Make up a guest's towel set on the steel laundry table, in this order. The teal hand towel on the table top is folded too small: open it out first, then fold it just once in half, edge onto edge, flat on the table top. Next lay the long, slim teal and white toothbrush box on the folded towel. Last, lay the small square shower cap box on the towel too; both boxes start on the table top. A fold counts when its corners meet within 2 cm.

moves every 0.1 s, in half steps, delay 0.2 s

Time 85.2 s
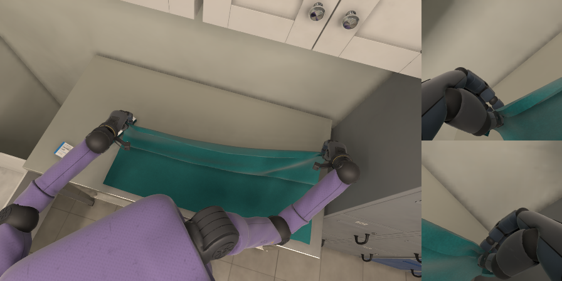C565 R625718344514598516527481594001t519529606i526545607m507545607e567714273 L434722370506595532483533407000t516469606i526454608m507454608e379686275

R512558547503502501500 L506554493498494501500
R510558537 L502554490496494500500
R509562531503500501500 L502556488494494501500
R508560529 L502556488494494501500
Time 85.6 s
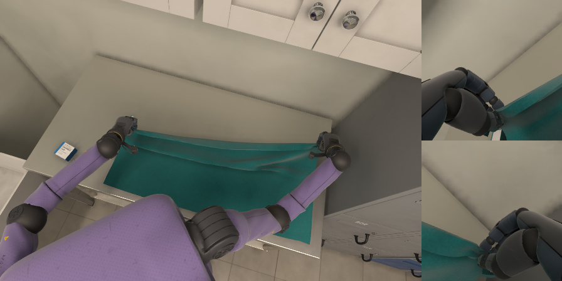C565 R628732357513598517528480594001t519529606i526545607m507545607e566713280 L435734370504595532487532406000t516469606i526454608m507454608e384691274

R507556527501500502500 L501552487494494501500
R508550523501500502500 L502544488494496501500
R504536515 L501532491494498501500
R502522510503500501500 L501522491
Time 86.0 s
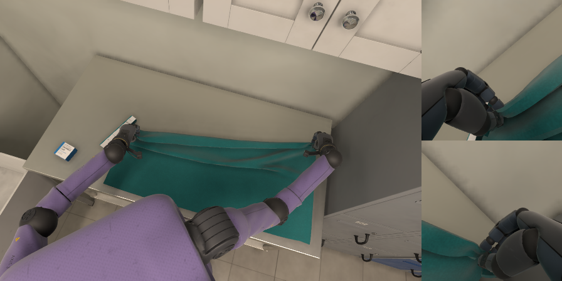C565 R630746364511598518528480594001t519529606i526545607m507545607e565711287 L436746368503596527491527404000t516469606i526454608m507454608e389696273

R500510504 L499510494500498500500
R499500498 L498502496500498500500
hold
hold
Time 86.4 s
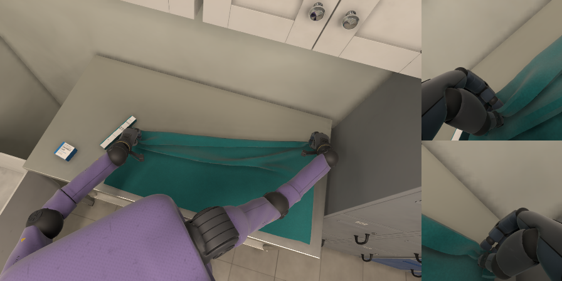C565 R631751366511598519528479594001t519529606i526545607m507545607e565710289 L436751367502597525492525403000t516469606i526455608m507454608e391697272

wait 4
R499494498
hold
hold
hold
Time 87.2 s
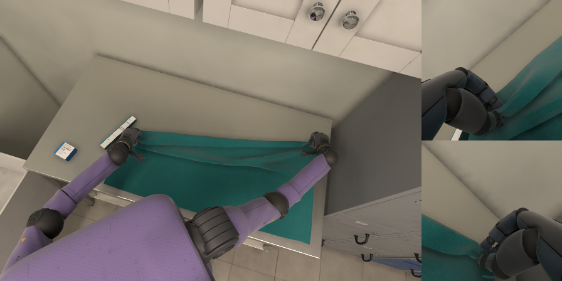C565 R631751366511598519528479594001t519529606i526545607m507545607e565710289 L436751367502597524492524403000t516469606i526454608m507454608e391697273

R499496498t502530486i500481488m500489494 Lt505468484i500521486m500513493
R500498500t499512496i500498497m500504500 L498496496t503483493i500508494m500501497
R499498503t498485501i500522501m500523501 Lt501507499i500488498m500489499
R500496504t498471500i500533500m500533500 L499494498t501519500i500482499m500479499
R502496504502500499500t498468499i500531499m500531499 L502494499502500499500t501522500i500478499m500480499
R502496506t499480498i500517498m500517498 L502492499t500520500i500486500
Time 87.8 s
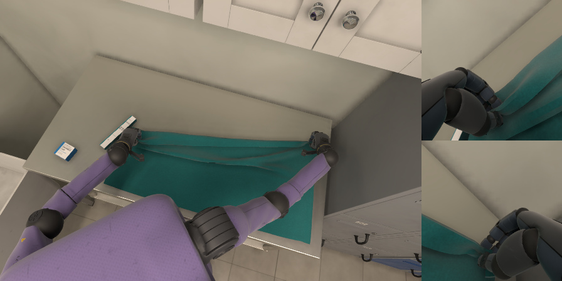C565 R631751367511598519528479594019t518524606i526558608m507558608e566709290 L436751367502597524492524403006t517470605i526448607m507448607e390697273

R502498506502500499500t500493499i500506499m500506499 L501494497503500501500t500513499i500495500m500495500
R501496506 L499494498t500509498
R501496506502500499500t500501500 L498494496502500499500
R501494506 L499492498t500502499
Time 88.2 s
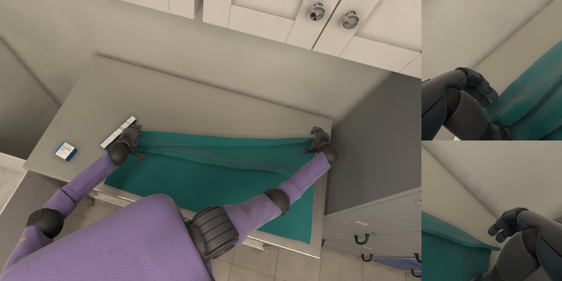C565 R632751369511597520528478593067t517499605i526581606m507581606e566708292 L436750367502597526492526404045t517492605i526431606m507431606e391697273

R501496506502502499500 L499494498502502499500t500499500
R501496506 L499492498504502500500t500497501
R501494508 L497492499t500495501
R501494508502500499500 L499494498t500495501
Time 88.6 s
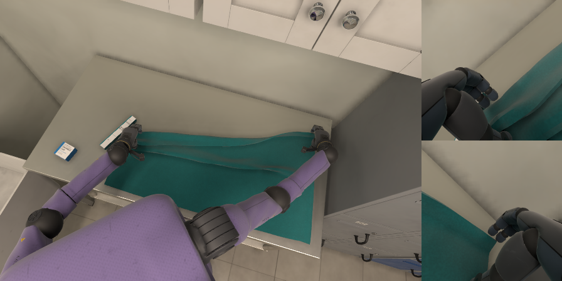C565 R632751371512597521529477593066t517500605i526581607m507581607e566707294 L436749368502596527492527404046t517494604i526432607m507432607e390697272

R502496506 L501492497502502499500t500496501e500492504
R502496506501502497500 L499492498
R501492508 L497492499502502499500
R499494507502502499500 L499494498502500499500
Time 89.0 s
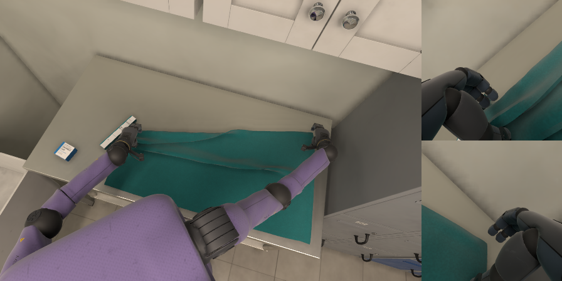C565 R633751373513597521529476593066t517500605i526581607m507581607e567704296 L436748368502596528491528405042t517489605i526432607m507432607e389696273

R501494506 L499492498504500498500
R502496506502500499500
R503494507 L499494498503502501500
R501494506502502499500 L499494498
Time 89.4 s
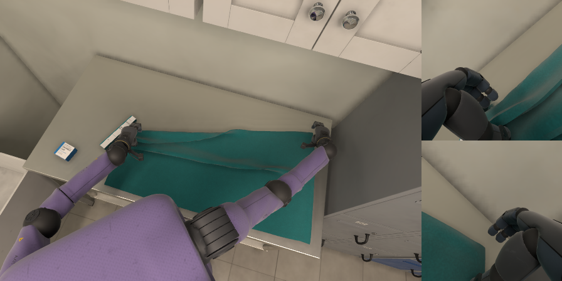C565 R634750375514597522530475592066t517500605i526581607m507581607e567702298 L436747368503595530491530405041t517488606i526432607m507432607e388696273

R501494506 L499492498502500499500
R501494506 L499492498502500499500
R499492507502500499500 L497492499
R499488507 L497488497502502499500
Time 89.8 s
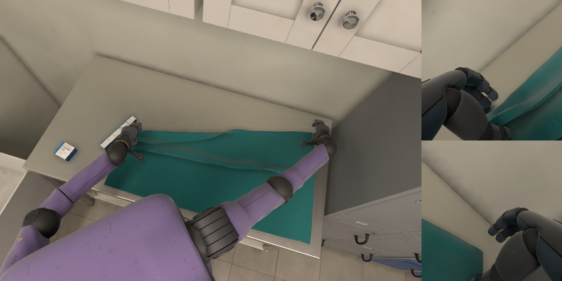C565 R634750378514596523530474592066t517500605i526581607m507581607e568698301 L436746369503595531490531406041t517488606i526432607m507432607e388696273

R493478505501500497500 L495476489500504500500
R486466502 L493462483498504501500
R477456497 L489448479496504500500
R470446496501498502500 L487442475496506500500e456468504
